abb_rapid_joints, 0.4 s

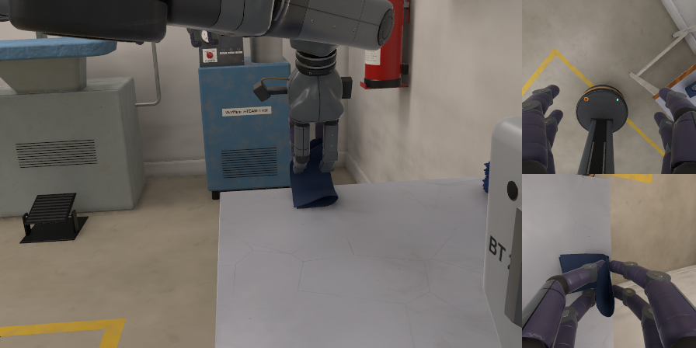R joints 92 100 -101 110 -80 64 141, 515 -415 57, 26 25 -93, 67 65 36, 0, tips 22 -11 175, 22 9 174, -22 9 174, -22 -10 175. L joints 105 21 -88 87 -77 98 -23, 531 -67 253, 0 0 -100, 0 -100 0, 151, tips 22 88 176, 22 -88 176, -22 -88 176, -22 88 176. Torso joints 513. Camera -180 -934 330, 70 64 -32, 66 -75 -4
T_ROB_R: MoveAbsJ [92.0,100.4,-101.4,109.8,-80.3,64.2,141.3], vmax, fine, tool0;
T_ROB_R: g_MoveTo 0.0;
T_ROB_R: Set_thumb [22.1,-10.5,175.1];
T_ROB_R: Set_index [22.1,8.5,174.2];
T_ROB_R: Set_middle [-22.1,8.9,174.4];
T_ROB_R: Set_ring [-22.1,-10.1,174.8];
T_ROB_L: MoveAbsJ [104.8,21.2,-87.9,86.6,-76.5,98.2,-23.4], vmax, fine, tool0;
T_ROB_L: g_MoveTo 151.3;
T_ROB_L: Set_thumb [22.1,87.6,175.9];
T_ROB_L: Set_index [22.1,-87.6,175.9];
T_ROB_L: Set_middle [-22.1,-87.6,175.9];
T_ROB_L: Set_ring [-22.1,87.7,175.9];
Set_torso [512.6];

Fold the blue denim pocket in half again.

T_ROB_R: MoveAbsJ [91.8,104.0,-102.0,111.4,-79.0,61.6,139.2], vmax, fine, tool0;
T_ROB_R: Set_thumb [22.1,-3.5,172.1];
T_ROB_R: Set_index [22.1,0.8,170.7];
T_ROB_R: Set_middle [-22.1,-0.9,170.4];
T_ROB_R: Set_ring [-22.1,0.0,170.7];
T_ROB_L: MoveAbsJ [104.9,21.2,-87.9,86.8,-76.5,98.2,-23.2], vmax, fine, tool0;
